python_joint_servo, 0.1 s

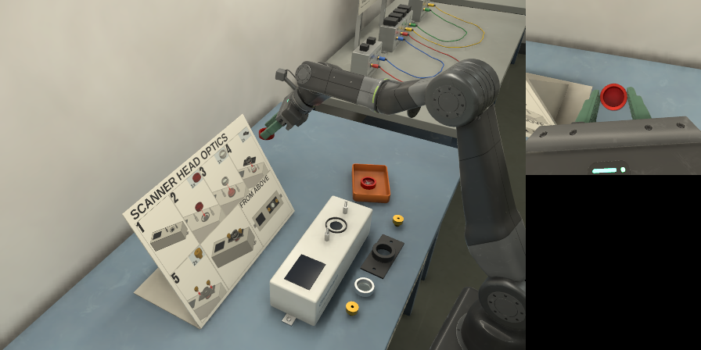R joints 7 36 59 28 49 -43, 755 -65 971, 63 28 -73, 41 -91 0, 43. Torso joints 291. Base. Camera 78 791 1666, 50 -61 -62, -79 -62 -3
arm.servo_j([0.124, 0.633, 1.029, 0.489, 0.863, -0.749])
arm.gripper.move(0.043)
torso.move(0.291)
base.move(0.000, 0.000, 0.000)

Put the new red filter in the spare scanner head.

arm.servo_j([0.127, 0.513, 1.212, 0.487, 0.797, -0.748])
arm.gripper.move(0.033)
